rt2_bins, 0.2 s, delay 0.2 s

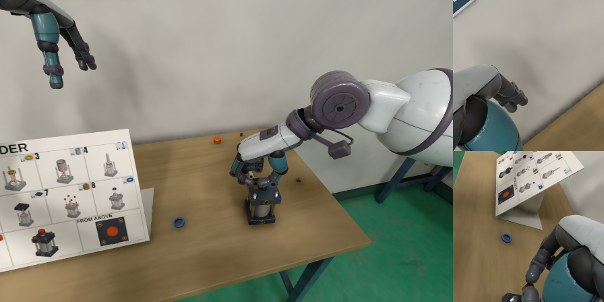R 550 -108 1009, 0 1 -100, 32 95 1, 0, tips 24 43 134, 28 71 136, 9 56 79. L 741 306 1233, 0 0 -100, -100 0 0, 119, tips 21 14 152, 30 -130 154, 6 -130 154. Base. Camera 233 -8 1364, 79 -7 -61, -9 -100 0

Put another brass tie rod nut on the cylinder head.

0 127 128 127 128 128 128 255 128 128 128 128 128 128 128 128 128 128 128 128 128 128 128 0 128 128 128 128 128 128 128 128 128 128 128 128
